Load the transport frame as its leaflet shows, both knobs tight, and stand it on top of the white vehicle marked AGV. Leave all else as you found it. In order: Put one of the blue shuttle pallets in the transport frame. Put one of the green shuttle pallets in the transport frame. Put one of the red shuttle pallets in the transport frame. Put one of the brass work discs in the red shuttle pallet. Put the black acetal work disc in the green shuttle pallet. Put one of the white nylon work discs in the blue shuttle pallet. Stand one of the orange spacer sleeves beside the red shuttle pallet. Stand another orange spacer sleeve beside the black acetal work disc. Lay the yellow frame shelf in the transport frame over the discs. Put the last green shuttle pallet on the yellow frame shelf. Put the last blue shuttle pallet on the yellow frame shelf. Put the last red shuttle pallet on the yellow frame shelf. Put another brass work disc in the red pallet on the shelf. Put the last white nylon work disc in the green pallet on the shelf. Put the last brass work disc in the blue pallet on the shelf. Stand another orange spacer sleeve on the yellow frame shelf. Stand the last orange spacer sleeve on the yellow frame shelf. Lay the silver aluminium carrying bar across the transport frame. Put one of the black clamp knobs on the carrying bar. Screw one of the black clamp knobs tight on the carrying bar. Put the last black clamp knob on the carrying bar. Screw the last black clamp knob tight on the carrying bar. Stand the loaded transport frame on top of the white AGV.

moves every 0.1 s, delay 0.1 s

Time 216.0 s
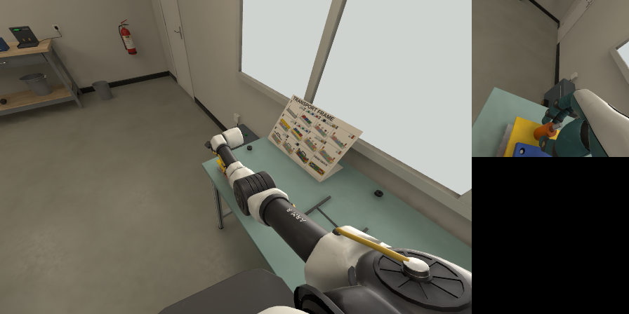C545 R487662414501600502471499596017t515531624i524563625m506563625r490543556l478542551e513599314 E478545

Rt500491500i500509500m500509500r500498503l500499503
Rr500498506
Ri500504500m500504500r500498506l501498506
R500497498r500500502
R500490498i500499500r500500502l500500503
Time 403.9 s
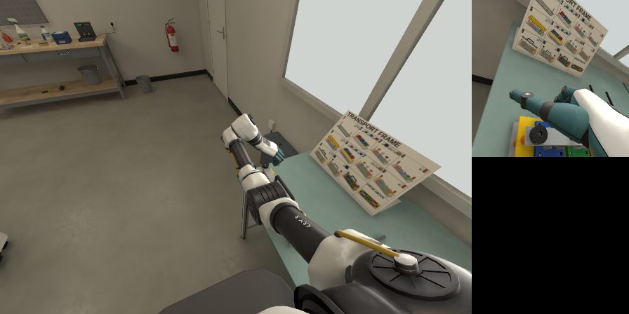C545 R535646389500600500600500495023t595544594i523580605m505584611r487579606l468582598e522606311 E478545

Rt499471504l499504501
Rt498472501
Rt497473499l500504501
Rt494477500
Rt495480499l500503501 B500504500
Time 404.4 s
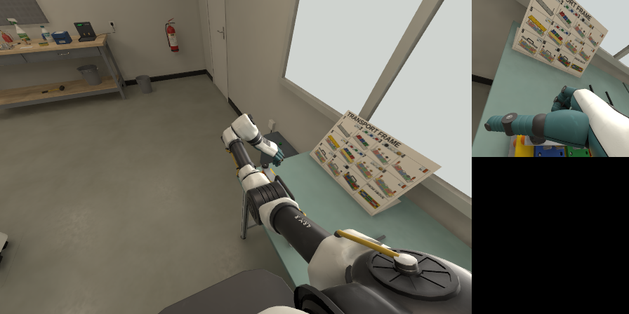C545 R535646389500600500600500495065t592503598i523580605m505584611r487579606l467589599e522606311 E478545

Rt493484500l500503500 B499515500
Rt489488504l500503500 B499529500
Rt487493507l500503500 B498543500
Rt484495508l500503500 B498551501
Rt486497507 B498553501
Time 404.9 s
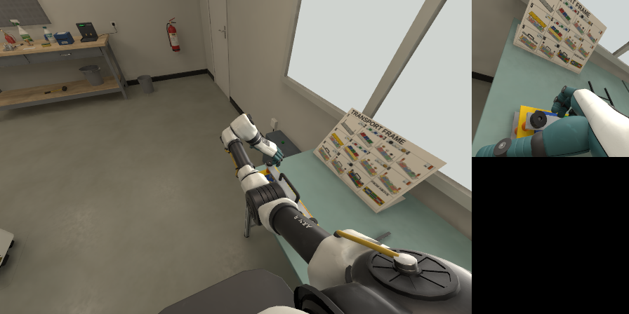C545 R533647388500600500600500495085t579482602i523580605m505584611r487579606l466593600e518606309 E478545

Rt485497507l500502500 B499549501
Rt481498508l499502500 B499539500
Rt483499506l499502500 B499523500
Rt485500505l500502500
Rt483500504l500502500
